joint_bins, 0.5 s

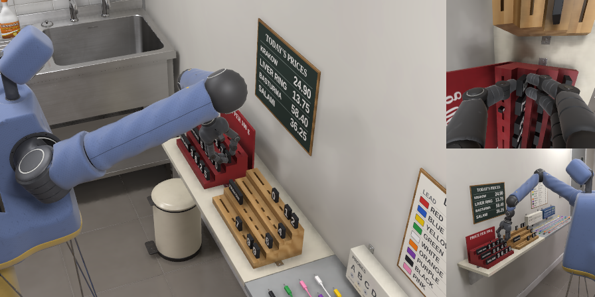R joints 119 22 -119 118 -66 -9 7, 757 -48 119, 41 -4 -91, -91 7 -42, 15, tips 0 -17 175, 15 21 177, -15 21 177. Torso joints 645. Base. Camera -111 -1680 1449, 38 72 -58, 89 -46 1

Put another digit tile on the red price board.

135 131 133 130 123 137 128 43 128 126 128 128 127 128 128 127 128 128 128 128 128
